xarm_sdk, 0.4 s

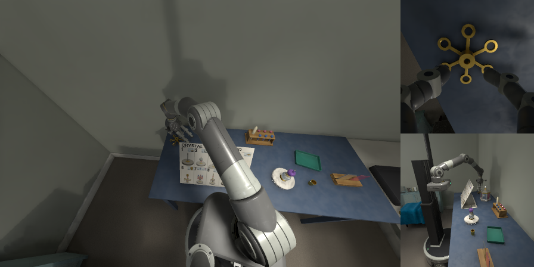R 545 515 75, 0 0 -100, -16 -99 0, 45, tips 0 -35 176, 30 125 157, 0 33 178, -30 125 157. Base. Camera 11 176 905, 58 15 -80, 26 -97 0
arm.set_servo_cartesian([545.2, 514.6, 74.6, -179.9, 0.1, -9.2])
arm.set_gripper_position(249)
arm.move_thumb(0.0, -35.4, 175.9)
arm.move_index(30.3, 125.0, 156.6)
arm.move_middle(0.0, 32.6, 178.3)
arm.move_ring(-30.3, 124.6, 156.9)
base.move(0.0, 0.0, 0.0)

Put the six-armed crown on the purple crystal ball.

arm.set_servo_cartesian([545.3, 514.3, 49.8, -179.9, 0.1, -9.2])
arm.set_gripper_position(183)
arm.move_thumb(0.0, -28.6, 174.8)
arm.move_index(30.3, 122.4, 159.1)
arm.move_middle(0.0, 23.2, 176.0)
arm.move_ring(-30.3, 122.5, 159.0)
